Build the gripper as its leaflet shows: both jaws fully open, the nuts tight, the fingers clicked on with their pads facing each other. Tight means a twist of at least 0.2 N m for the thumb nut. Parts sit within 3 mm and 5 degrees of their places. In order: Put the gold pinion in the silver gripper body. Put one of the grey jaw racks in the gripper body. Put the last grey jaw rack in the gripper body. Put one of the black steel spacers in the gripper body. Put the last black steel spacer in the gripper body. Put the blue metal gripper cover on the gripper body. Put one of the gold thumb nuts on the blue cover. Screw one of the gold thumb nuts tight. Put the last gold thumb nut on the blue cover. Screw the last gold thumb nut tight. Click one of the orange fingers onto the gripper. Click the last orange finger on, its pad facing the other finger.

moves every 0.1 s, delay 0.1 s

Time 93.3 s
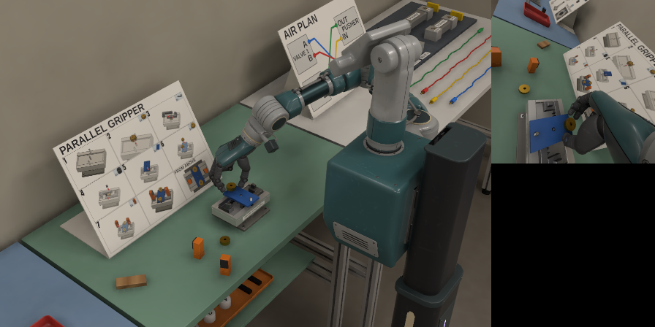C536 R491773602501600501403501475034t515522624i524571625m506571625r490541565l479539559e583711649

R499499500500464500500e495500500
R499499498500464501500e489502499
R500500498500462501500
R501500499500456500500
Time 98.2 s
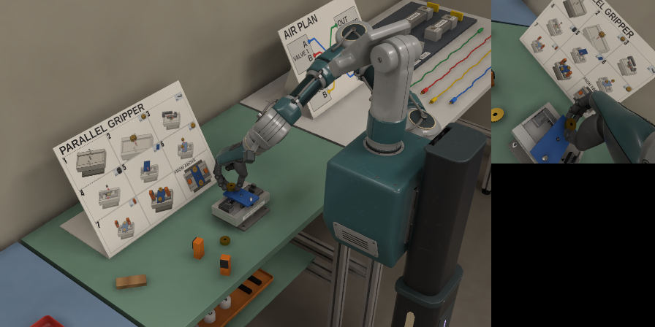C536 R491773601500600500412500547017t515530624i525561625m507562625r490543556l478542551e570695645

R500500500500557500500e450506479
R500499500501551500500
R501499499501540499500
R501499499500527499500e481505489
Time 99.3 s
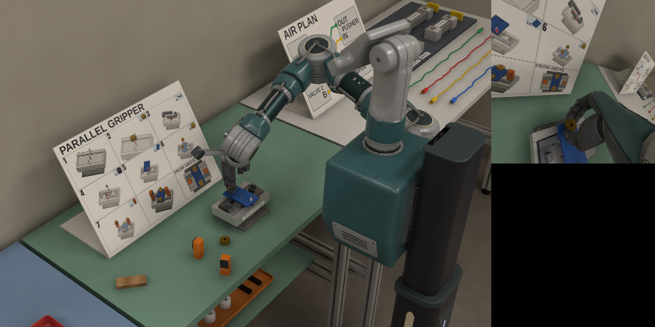C536 R490773602500600500486500599018t515529624i524561625m506562625r490543556l478542551e546699634

R501499499500488499500t500499500i499502500m500502500
R500500498500476500500t500499500i500502500m500503500
R500500499500461500500t500496500i500506500m500506500r500499501l500500501e529492515
R501500499500449500500t500494500i500508500m500506500r500498504l500498504
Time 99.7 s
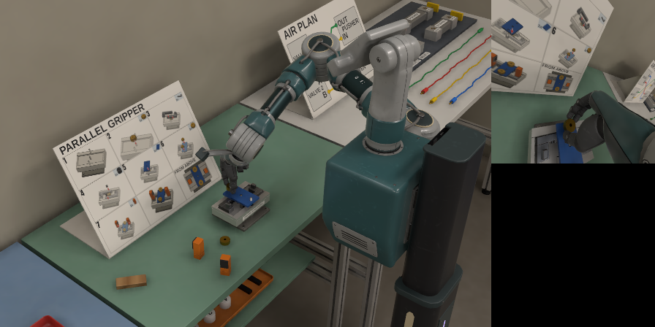C536 R490772602501600500469500595023t515526625i523563625m506565626r490543556l478542551e549698636

R501499498500444500500t500496500i500506500r500499503l500499503e550494521
R501500498500444500500t500499500m500502500r500499506l501498505
R501500498500446501500t500501500l500500503e546495513
R501500498499449500500l500500503e534488506
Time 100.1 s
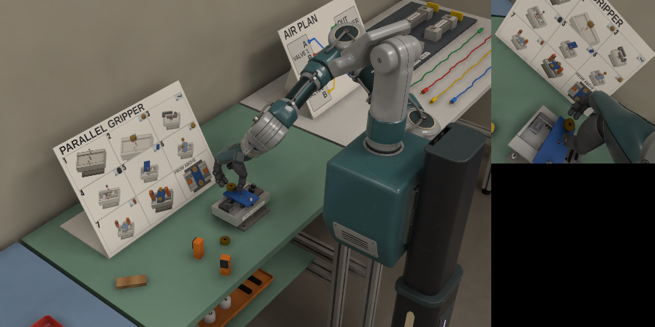C536 R491773602501600501411501546035t515521625i523571625m506571626r490541560l478540555e568695644

R500499498499457500500r500500502e519483500
R499499499499467501500r500500502l501500502
R500499499499473501500e503484496
R500499499500475501500r500500501
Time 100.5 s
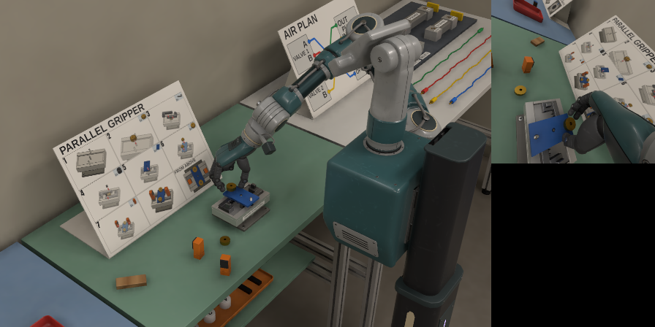C536 R491773602501600501401501484034t515522625i523571625m506571626r490541564l478540558e577689645

R499498499500476501500r500499501l500499501e503506502
R499499500500474500500
R501500500500472500500
R501500498500472500500
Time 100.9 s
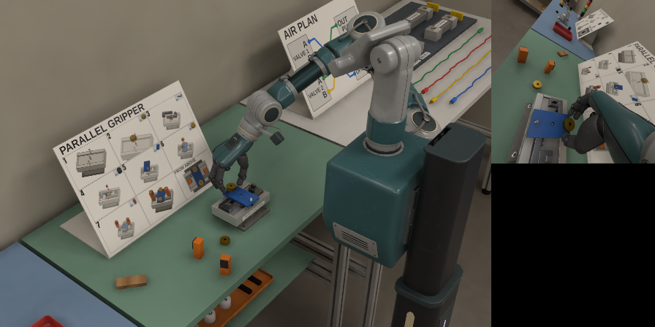C536 R491773602501600501414501449034t515522625i523571625m506571626r490540566l478539560e578690646

R501500497500469500500
R500500498500461500500e485528501
R500500498500454500500
R500500498500448500500e465518492
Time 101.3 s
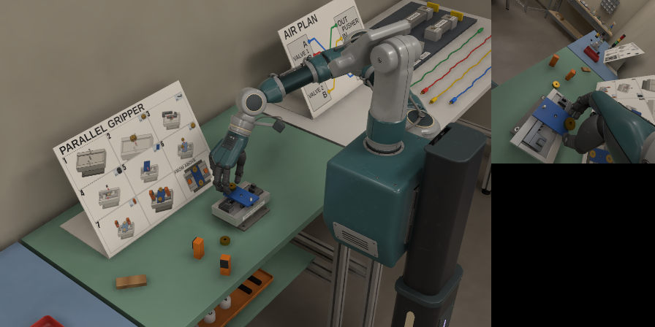C536 R491773602500600501447501415034t515522625i523571625m506571626r490540566l478539560e575702647

R500501498500445500500
R500500499501444500500e453507482
R501500499501443500500e455502479
R500499499501443500500
